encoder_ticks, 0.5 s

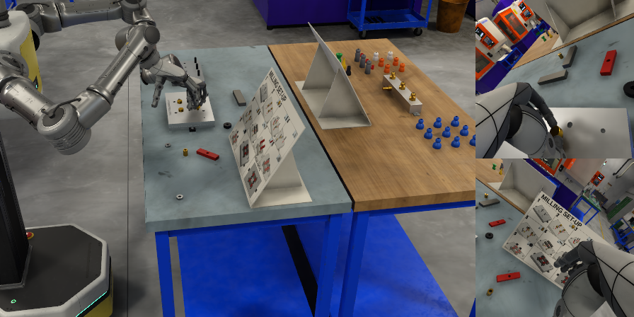R joints 56 74 -25 111 -109 90 -138, 580 -301 260, 0 0 -100, 100 0 0, 104, tips 9 -10 133, 25 112 135, 7 113 135, -11 113 131. L joints 89 34 -100 103 56 -89 134, 682 73 40, 4 3 -100, -77 -64 -5, 6, tips 17 -35 122, 19 -67 124, 7 -48 70, -11 -45 62. Torso joints 704. Base. Camera 514 -1835 1035, 14 83 -54, 99 -17 0
2689,2892,1766,3308,809,3078,482,104,9,-10,133,25,112,135,7,113,135,-11,113,131,3059,2432,906,3216,2685,1034,3575,6,17,-35,122,19,-67,124,7,-48,70,-11,-45,62,704,0,0,2048

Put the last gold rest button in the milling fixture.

2689,2892,1766,3308,809,3078,482,104,9,-10,133,25,112,135,7,113,135,-11,113,131,3055,2429,904,3213,2682,1035,3577,0,17,-38,121,19,-62,121,7,-48,70,-10,-45,63,704,0,0,2048
